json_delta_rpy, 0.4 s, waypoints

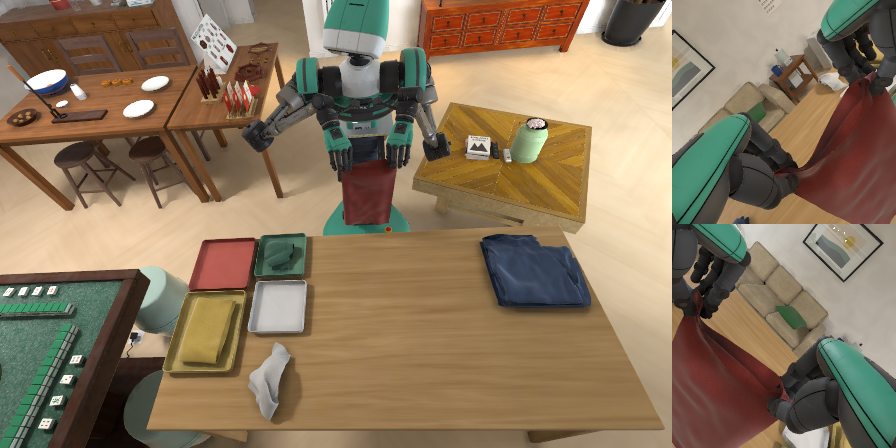R 465 -62 365, 25 9 -96, 91 33 26, 0, tips 17 33 124, 21 49 125, 4 46 125, -12 47 122, -27 49 109. L 464 84 366, 25 -9 -96, -91 33 -27, 0, tips 15 -34 124, 21 -48 125, 4 -46 125, -12 -47 122, -28 -49 109. Base. Camera 1276 -26 1108, -61 -8 -79, -1 100 -9

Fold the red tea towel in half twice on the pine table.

{"right": {"position": {"x": -20.0, "y": -0.1, "z": -40.0}, "rotation": {"roll": -2.4, "pitch": 6.6, "yaw": -0.1}, "thumb": {"thumb_x": -1.0, "thumb_y": 11.1, "thumb_z": -3.1}, "index": {"index_x": -0.8, "index_y": -7.7, "index_z": -3.0}, "middle": {"middle_x": 0.0, "middle_y": -3.0, "middle_z": -1.0}, "little": {"little_x": -0.1, "little_y": -0.1, "little_z": 0.0}}, "left": {"position": {"x": -20.0, "y": -0.1, "z": -40.0}, "rotation": {"roll": 2.6, "pitch": 6.7, "yaw": 0.0}, "thumb": {"thumb_x": 2.2, "thumb_y": -20.6, "thumb_z": -7.2}, "index": {"index_x": -1.7, "index_y": 12.6, "index_z": -4.9}, "middle": {"middle_x": 0.0, "middle_y": 5.0, "middle_z": -3.0}, "ring": {"ring_x": 0.1, "ring_y": -0.4, "ring_z": 0.4}, "little": {"little_x": 0.1, "little_y": -0.2, "little_z": 0.0}}}
